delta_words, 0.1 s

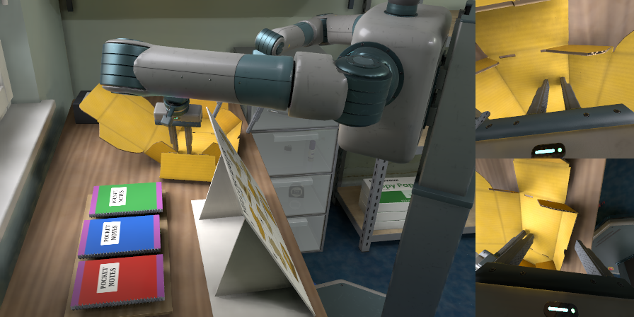R 1 628 1315, -40 89 -22, 91 40 -6, 104. L -148 694 1253, 2 95 31, -100 0 7, 29. Base. Camera 1492, 1 50 87, 100 -3 0

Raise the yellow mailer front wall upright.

R left 23 down 7 away 4 tipnear 2 tipleft 5 L down 10 tipaway 0 B500500500
